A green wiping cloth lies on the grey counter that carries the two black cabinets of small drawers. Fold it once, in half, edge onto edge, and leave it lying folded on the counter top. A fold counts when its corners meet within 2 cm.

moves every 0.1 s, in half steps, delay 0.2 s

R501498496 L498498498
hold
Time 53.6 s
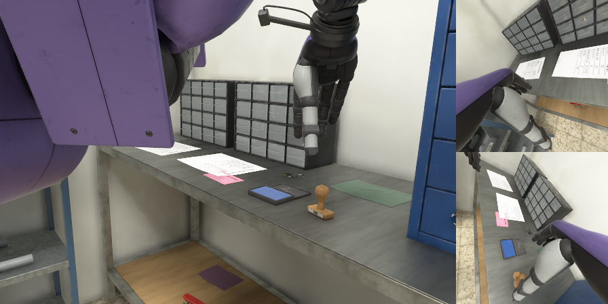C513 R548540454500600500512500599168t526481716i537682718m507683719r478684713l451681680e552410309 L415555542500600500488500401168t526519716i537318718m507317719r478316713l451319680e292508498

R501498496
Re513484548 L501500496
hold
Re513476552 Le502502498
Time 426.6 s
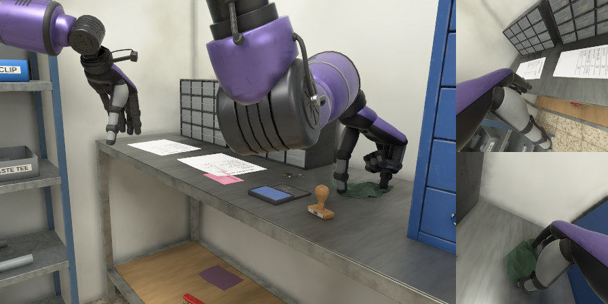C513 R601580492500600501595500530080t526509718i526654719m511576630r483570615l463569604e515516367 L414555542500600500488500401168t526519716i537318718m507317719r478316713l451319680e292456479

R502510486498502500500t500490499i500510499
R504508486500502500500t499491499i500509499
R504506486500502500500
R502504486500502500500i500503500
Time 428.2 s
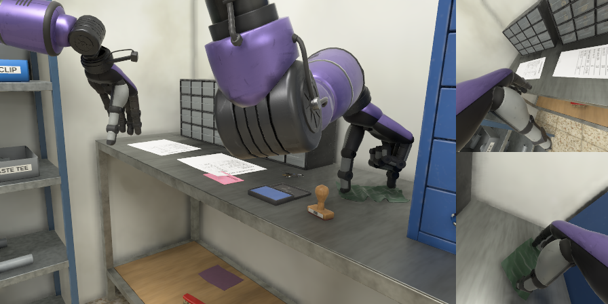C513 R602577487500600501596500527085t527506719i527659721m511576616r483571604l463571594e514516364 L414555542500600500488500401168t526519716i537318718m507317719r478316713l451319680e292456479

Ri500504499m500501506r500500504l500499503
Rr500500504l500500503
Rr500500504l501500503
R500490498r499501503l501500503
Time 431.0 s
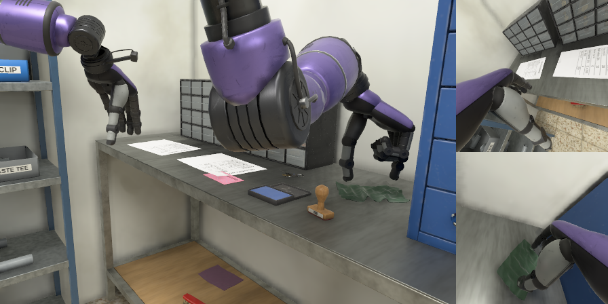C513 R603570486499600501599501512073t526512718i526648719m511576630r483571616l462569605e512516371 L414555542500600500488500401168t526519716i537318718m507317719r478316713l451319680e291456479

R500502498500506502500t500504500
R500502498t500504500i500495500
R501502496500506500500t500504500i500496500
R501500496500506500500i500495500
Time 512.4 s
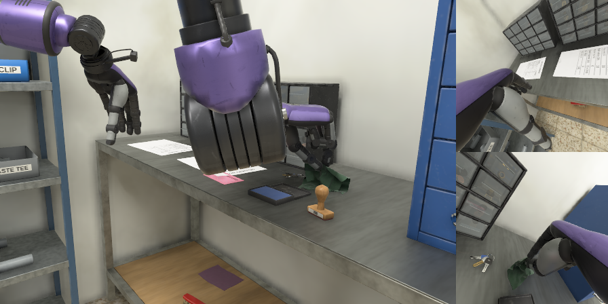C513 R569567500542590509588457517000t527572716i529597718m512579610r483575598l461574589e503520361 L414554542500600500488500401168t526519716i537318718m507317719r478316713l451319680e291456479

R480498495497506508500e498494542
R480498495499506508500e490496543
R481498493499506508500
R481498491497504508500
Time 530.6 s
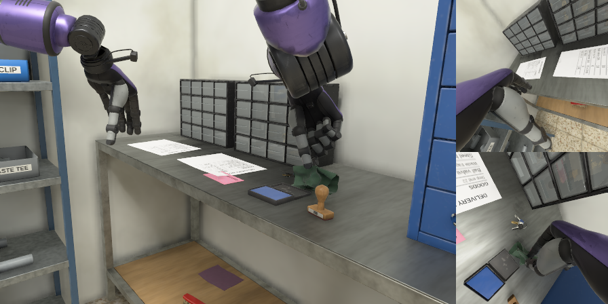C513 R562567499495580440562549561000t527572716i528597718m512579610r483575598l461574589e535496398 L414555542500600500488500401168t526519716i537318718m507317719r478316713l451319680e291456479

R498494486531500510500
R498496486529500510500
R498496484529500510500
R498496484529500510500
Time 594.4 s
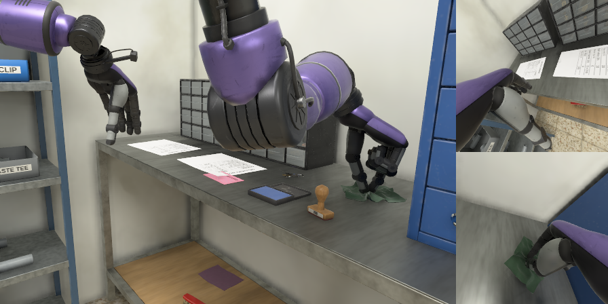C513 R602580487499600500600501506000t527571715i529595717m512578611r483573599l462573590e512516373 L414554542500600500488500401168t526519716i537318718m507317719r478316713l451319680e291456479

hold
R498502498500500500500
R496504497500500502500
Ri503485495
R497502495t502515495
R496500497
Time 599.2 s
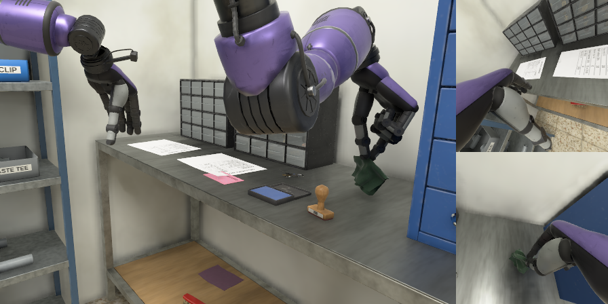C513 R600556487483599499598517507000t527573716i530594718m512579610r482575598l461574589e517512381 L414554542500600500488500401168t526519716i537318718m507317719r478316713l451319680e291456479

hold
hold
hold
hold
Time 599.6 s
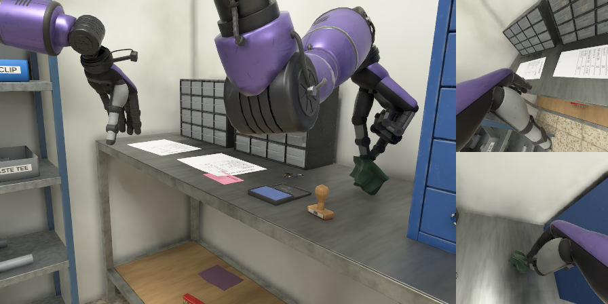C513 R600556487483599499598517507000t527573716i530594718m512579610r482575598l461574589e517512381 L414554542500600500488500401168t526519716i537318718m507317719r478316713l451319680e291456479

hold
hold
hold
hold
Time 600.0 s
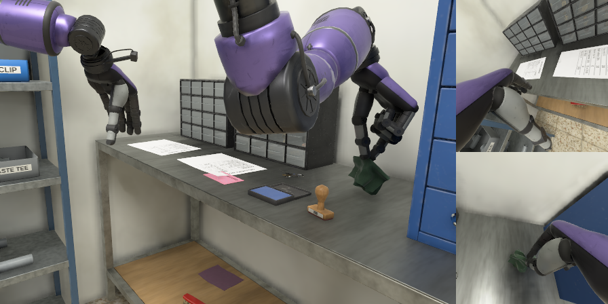C513 R600556487483599499598517507000t527573716i530594718m512579610r482575598l461574589e517512381 L414554542500600500488500401168t526519716i537318718m507317719r478316713l451319680e291456479

hold
hold
hold
hold
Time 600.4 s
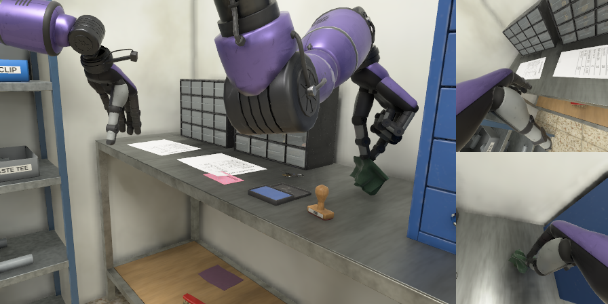C513 R600556487483599499598517507000t527573716i530594718m512579610r482575598l461574589e517512381 L414554542500600500488500401168t526519716i537318718m507317719r478316713l451319680e291456479

hold
hold
hold
hold
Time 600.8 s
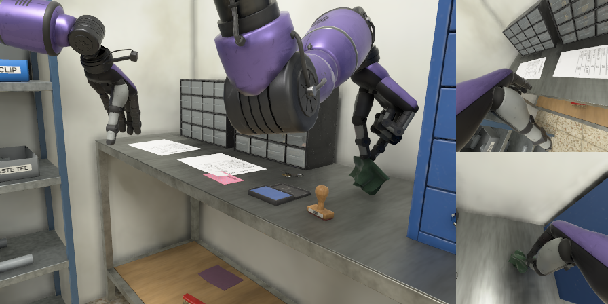C513 R600556487483599499598517507000t527573716i530594718m512579610r482575598l461574589e517512381 L414554542500600500488500401168t526519716i537318718m507317719r478316713l451319680e291456479

hold
hold
hold
hold
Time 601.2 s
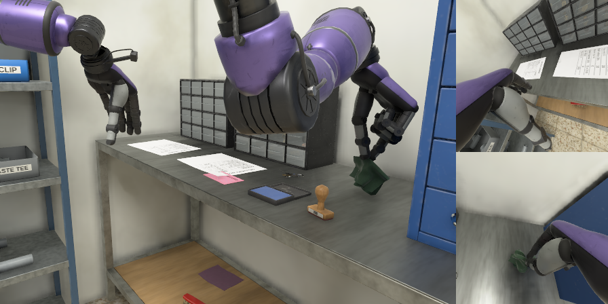C513 R600556487483599499598517507000t527573716i530594718m512579610r482575598l461574589e517512381 L414554542500600500488500401168t526519716i537318718m507317719r478316713l451319680e291456479

hold
hold
hold
hold
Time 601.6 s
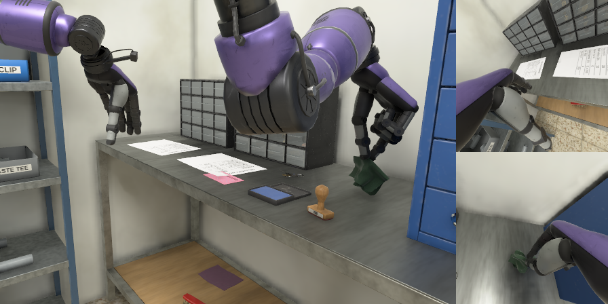C513 R600556487483599499598517507000t527573716i530594718m512579610r482575598l461574589e517512381 L414554542500600500488500401168t526519716i537318718m507317719r478316713l451319680e291456479

hold
R503494496501500492500e509494511
R505490497500500484500
R509486495502500472500
R510486497503500466500
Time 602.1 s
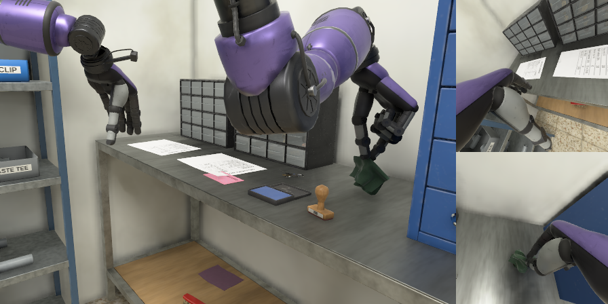C513 R600556487485599499599515507000t527573716i530594718m512579610r482575598l461574589e518512380 L414554542500600500488500401168t526519716i537318718m507317719r478316713l451319680e291456479

R512490498503500462500
R514494498504500460500i502484494
R517498496504500460500l501500500
R517500496503498462500t500496502i499503502m499498520r500495518l502495515
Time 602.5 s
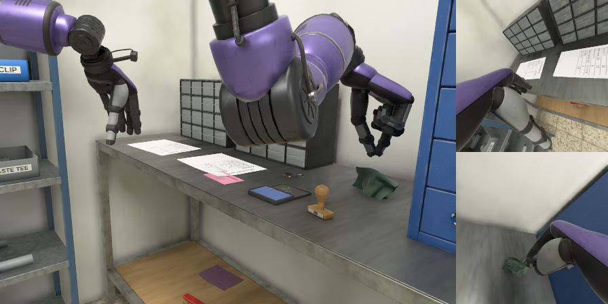C513 R604553487509600500599491506000t526574715i530593718m512579610r482575598l461574589e515515373 L414554542500600500488500401168t526519716i537318718m507317719r478316713l451319680e291456479

R508502497503498476500t500498503i499501502
R502502498t500499502i499499501r500498513l501497511
Rt501500500i500497500
Rt502509497i502490497m500500498r500501498l500500498
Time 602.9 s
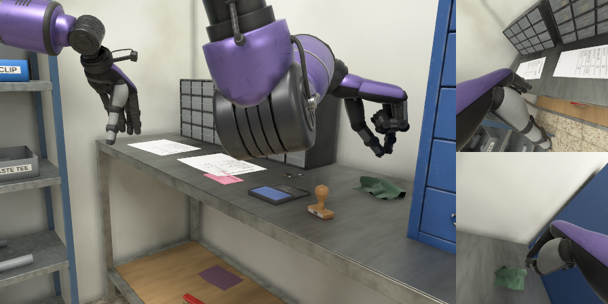C513 R609553487534594502594466506000t526571718i528596720m511576628r482570615l463569603e513517365 L414554542500600500488500401168t526519716i537318718m507317719r478316713l451319680e291456479

R498496498500500500500t502516494i503484494m500500496r500500496l501500497 L498496498
R500498498500498502500t501513496i502488496l501500497
R502502500499494504500t501505498i501496498m500499500r500499500l501500500
R506508501499488508500t500492500i499507500m500500503r500500503l500500503
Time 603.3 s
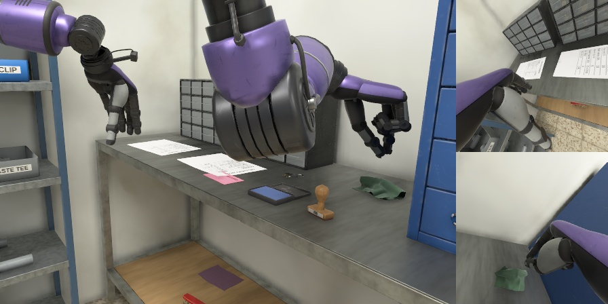C513 R609553487534594502594466506000t526572717i529592719m511577627r482571613l463569602e513517365 L414554542500600500488500401168t526519716i537318718m507317719r478316713l451319680e291456479

R508512501496484514500t500495500i499504500m500500504 L501500496
R508514501496484516500t500488501i498511501
R508512503498482514500t500495501i499505501r500500501
R506514503498482514500t500492500i499509500
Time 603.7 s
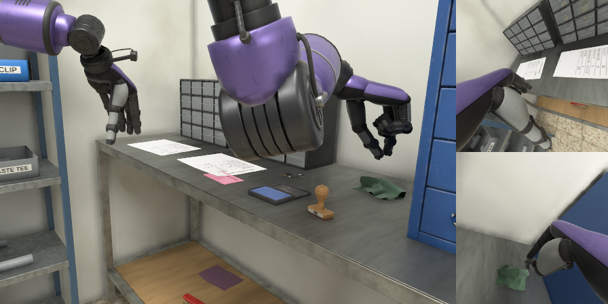C513 R610555488528596502595472515000t526567717i529597719m511576629r483570615l463568604e516516363 L414554542500600500488500401168t526519716i537318718m507317719r478316713l451319680e291456479

R508512501498482514500t500499500i500502500
R508512501498484516500t500494500i499508500
R506514501498484516500t500498500i499503500
R508514501498482514500t500493500i499508500
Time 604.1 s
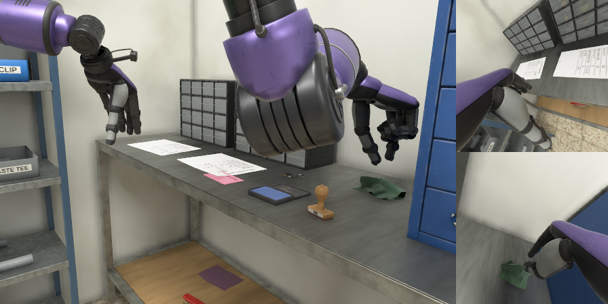C513 R611558489517598502595483528005t526559717i528605720m511577630r483570616l463568604e522514362 L414554542500600500488500401168t526519716i537318718m507317719r478316713l451319680e291456479

R506514501500482514500t501498500i500502500
R506514499500484512500t500493500i499508500
R505510497501488510500t500499500i499503500
R503508496499492508500t500494500i500508500
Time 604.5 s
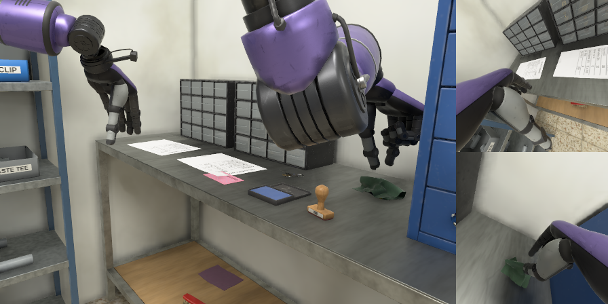C513 R611562490506600500591495541013t526554718i527610719m511577630r483570616l463568604e528511361 L414554542500600500488500401168t526519716i537318718m507317719r478316713l451319680e291457479

R503504496499494506500m499500500
R500502498501496504500
hold
hold
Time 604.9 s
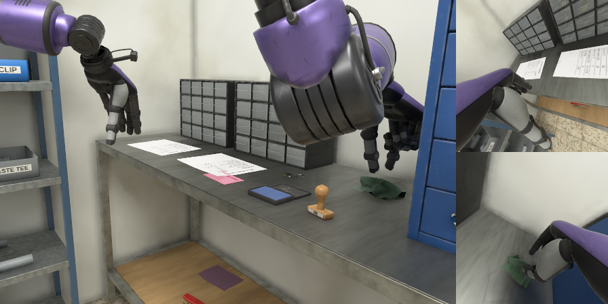C513 R611565490499600498588502548023t526547718i528618719m510577630r483570616l463568604e533509361 L414554542500600500488500401168t526519716i537318718m507317719r478316713l451319680e291456479

hold
R500504498i500501500m499499500
R501512496
R501522496
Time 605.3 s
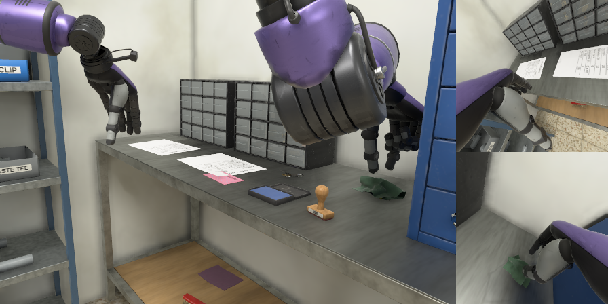C513 R611565490498600499588502548024t526547718i528618719m510577630r483570616l463568604e532509361 L414554542500600500488500401168t526519716i537318718m507317719r478316713l451319680e291456479

R503526496500500498500i501500500m499500499
R503528496
R503526496m498500500
R501528496i501500500m498500500e501496522
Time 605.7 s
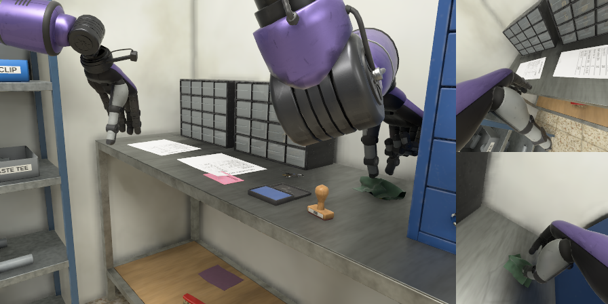C513 R612569490498600499588502548024t526547718i529618719m509576630r483570616l463568604e532510360 L414554542500600500488500401168t526519716i537318718m507317719r478316713l451319680e291456479

R501526496m499500500
R501522496i501501500
R499518496
R498512498i499500500m501500500
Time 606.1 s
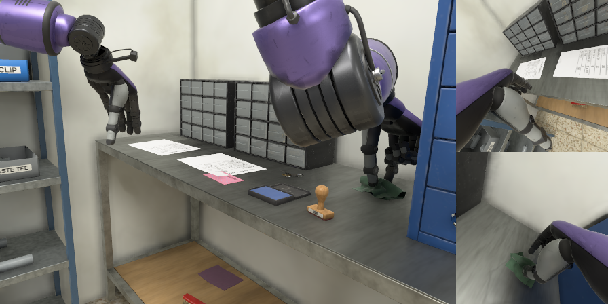C513 R612576490499600499588502548024t526547718i531618720m508576630r483570616l463568604e531510360 L414554542500600500488500401168t526519716i537318718m507317719r478316713l451319680e291456479

R500508498
R500504498i498499500m501500500
Rm501500500
hold
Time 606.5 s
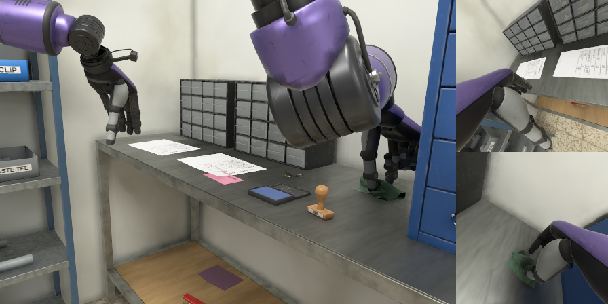C513 R612579490499600499588501548024t526547718i531618720m509576630r483570616l463568604e531510360 L414554542500600500488500401168t526519716i537318718m507317719r478316713l451319680e291456479

Rt500502500i497498500m501500500
Ri497497500
Ri497500500m501500500
Rt501507499i500494499m501500497r500501497l501500498
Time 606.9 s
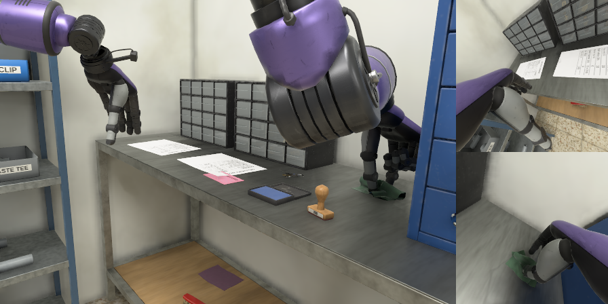C513 R612579490499600499588501548022t526548718i528617720m510576630r483570616l463568604e531510360 L414554542500600500488500401168t526519716i537318718m507317719r478316713l451319680e291456479

Rt500502500i499496499m500501500r500500499l501500500
Rt501507498i501490498m500500497r500500497l500500497
Rt500499500i499500500m500500502r500500502l500500501
Rt500505499i500494499m500500498r500500499l500500499
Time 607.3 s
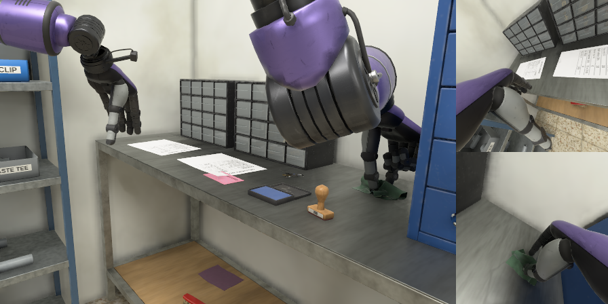C513 R612579490499600499588501548015t527553717i527612719m511576628r483570614l463568603e531510360 L414554542500600500488500401168t526519716i537318718m507317719r478316713l451319680e291456479

Rt499497501i499502501m500500503r500500502l501500502
Rt499500500i500498500m500500501r500500501l501500500
Rt499499501i499500501m499500503l500500501
Rt500503500i500496499m499501500r500500499
Rt501511498i501489497m500500495r500501495l500501496
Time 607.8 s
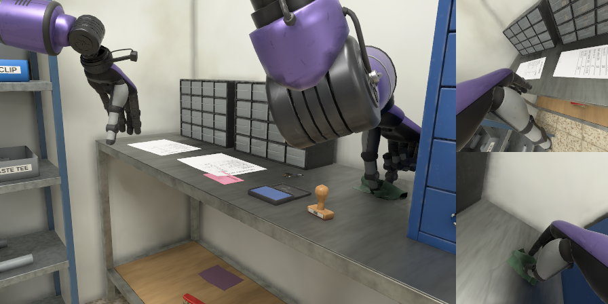C513 R612579490499600499588501548013t526554717i527610719m511576629r483570615l463568604e531510360 L414554542500600500488500401168t526519716i537318718m507317719r478316713l451319680e291456479

Rt500501500i500498500m500501500r500500501l501500500
Rt500503499i500497499m500500498r500500499l501500498
Rt500504499i500495499m500500494r500500495l501501496
Rm500500494r500500495
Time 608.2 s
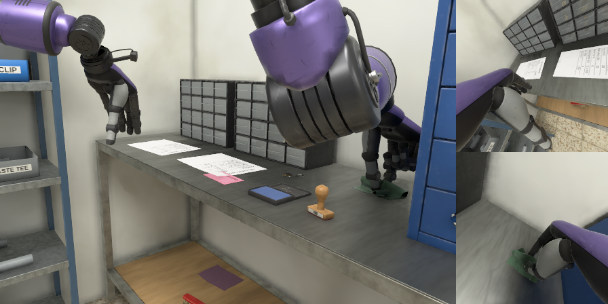C513 R612579490499600499588501548005t527559716i527605718m511576627r483570614l463569602e531510360 L414554542500600500488500401168t526519716i537318718m507317719r478316713l451319680e291456479

Rt501508498i501493498m500500494r500501495l501501496
Ri501496499m500500495r500501495l501501496
Rt500502500i500499500m500500495r500501495l501501496
Rt499499501i499502501m500500495r499501495l500501496
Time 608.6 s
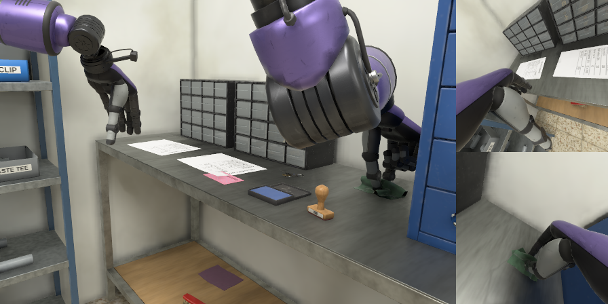C513 R612579490499600499588501548000t528566715i529596716m511577620r483571607l463570597e531510360 L414554542500600500488500401168t526519716i537318718m507317719r478316713l451319680e291456479

Rt499497501i499503501m500500495r499501495l500501496
Rt499497501i499504501m500501495r499502496l500501497
Rt499496502i499504502m500501498r500503499l500501499
Rt500497501m500500502r500502501l501500502
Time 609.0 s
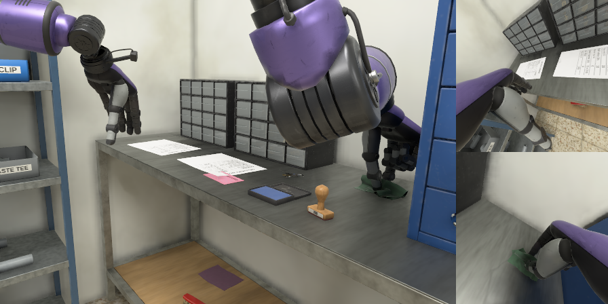C513 R612579490499600499588501548000t527565715i528598717m512577613r483572601l462572591e531510360 L414554542500600500488500401168t526519716i537318718m507317719r478316713l451319680e291456479

Rm500500504r500500503l501499503
Rt500501500i500499500m499500505r500499504l501498503
Rt500501500l501499503
Rt500500501i500500501m500498505r500499503l501499503
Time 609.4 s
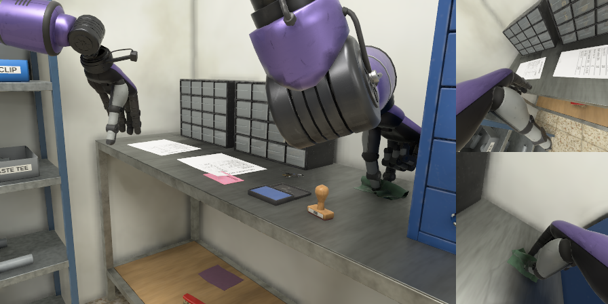C513 R612579490499600499588501548002t526561717i528602719m512577615r483573602l462572593e531510360 L414554542500600500488500401168t526519716i537318718m507317719r478316713l451319680e291456479

Rt500498501i500502501m500499513r500498511l501498510
Rt500505499i500495499m500500510r500498508l501498507
Rt501512497i502488496m500501500r499500500l501500500
Rt502518495i503482494m500500494r500500495
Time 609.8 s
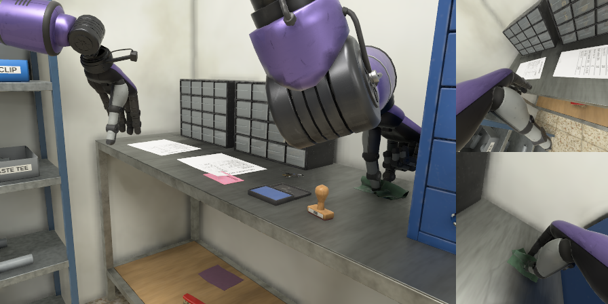C513 R612579490499600499588501548002t526561717i528602720m511576626r483571612l463569601e531510360 L414554542500600500488500401168t526519716i537318718m507317719r478316713l451319680e291456479

Rt502516495i503485495m500500494r500500495l501501496
Rt501516494i502485494m500500495r500501495l501501496
Rt501517494i502484494m500500495r500501495l501501496
Rm500500495r500501495l500501496
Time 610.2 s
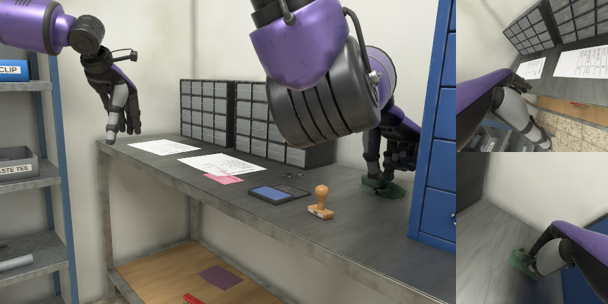C513 R612579490499600499588501548000t527568716i529595718m511577620r483571607l463570597e531510360 L414554542500600500488500401168t526519716i537318718m507317719r478316713l451319680e291456479

Rm500500495r499501495l500501496
Rm500500495r499501496l500501496
Rm500501495r499502497l500501497
R500494498m500501496r500502498l500502498
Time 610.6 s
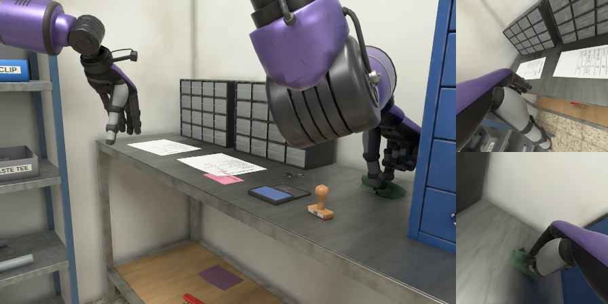C513 R612579490499600499588501548000t527568716i529595718m512577614r483572600l462572591e531510360 L414554542500600500488500401168t526519716i537318718m507317719r478316713l451319680e291456479

R500490498m500502497r500503498
R501488496
R499488496r499502499
R498484498
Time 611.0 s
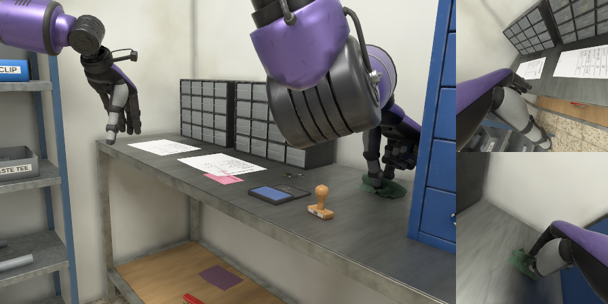C513 R612578490499600499588501548000t527568716i529595718m512579610r483574598l461574589e531510360 L414554542500600500488500401168t526519716i537318718m507317719r478316713l451319680e291456479

R498482498
R500480498
R500478498
R500476498
